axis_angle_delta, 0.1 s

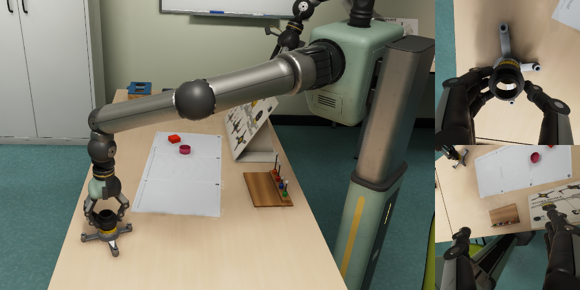R 338 -29 1143, 9 42 -90, 56 -77 -30, 126, tips 0 -75 145, 23 74 147, 0 74 147, -23 74 147. L 425 670 811, 0 0 -100, -58 -81 0, 54, tips 0 35 145, 23 -32 146, 0 -37 147, -23 -28 146. Base. Camera -449 1273 1610, 55 -70 -46, -76 -64 6

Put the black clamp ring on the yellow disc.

right position: 0.0 0.0 0.0
left position: 0.0 -0.3 -0.5; rotation: 0.17 -0.05 -0.99 0.2; gripper: 4.0; thumb: 0.0 -1.0 -0.1; index: 0.0 0.6 -0.1; middle: 0.0 1.0 -0.1; ring: 0.0 0.0 0.0
base: 0.0 0.0 0.0
